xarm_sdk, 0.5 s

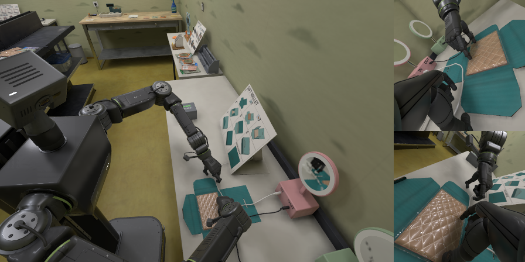R 539 -57 21, -5 0 -100, -1 100 0, 47, tips 12 -1 104, 12 81 105, 5 37 63, -8 34 56, -18 33 50. L 530 105 14, 7 -8 -99, -67 74 -11, 32, tips 13 -9 91, 13 -70 91, 5 -36 63, -8 -34 55, -18 -33 50. Base. Camera 429 -382 759, 5 74 -67, 100 -6 0
right.set_servo_cartesian([539.5, -56.6, 21.2, -180.0, -2.7, -179.7])
right.set_gripper_position(500)
right.move_thumb(12.0, -0.8, 103.8)
right.move_index(12.4, 81.4, 104.6)
right.move_middle(5.2, 36.9, 62.7)
right.move_ring(-8.4, 33.7, 55.5)
right.move_little(-18.1, 32.9, 50.0)
left.set_servo_cartesian([529.8, 105.4, 13.7, -174.0, -0.2, -138.0])
left.set_gripper_position(335)
left.move_thumb(12.8, -8.8, 90.9)
left.move_index(12.7, -69.8, 91.5)
left.move_middle(5.4, -36.4, 62.5)
left.move_ring(-8.4, -33.7, 55.3)
left.move_little(-18.0, -32.8, 49.6)
base.move(0.0, 0.0, 0.0)

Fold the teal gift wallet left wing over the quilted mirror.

right.set_servo_cartesian([538.7, -56.3, 13.3, -181.0, -3.1, -179.4])
right.set_gripper_position(339)
right.move_thumb(12.0, 8.0, 104.7)
right.move_index(12.9, 80.9, 104.9)
right.move_middle(5.2, 36.4, 62.5)
right.move_ring(-8.3, 33.8, 55.9)
right.move_little(-17.6, 32.9, 50.7)
left.set_servo_cartesian([531.4, 104.0, 2.9, -174.0, -0.2, -137.9])
left.set_gripper_position(332)
left.move_thumb(12.6, -8.6, 90.9)
left.move_index(11.9, -69.9, 92.3)
left.move_middle(5.5, -36.4, 62.6)
left.move_ring(-8.4, -33.7, 55.1)
left.move_little(-17.6, -33.6, 49.2)
base.move(0.0, -0.1, 0.0)
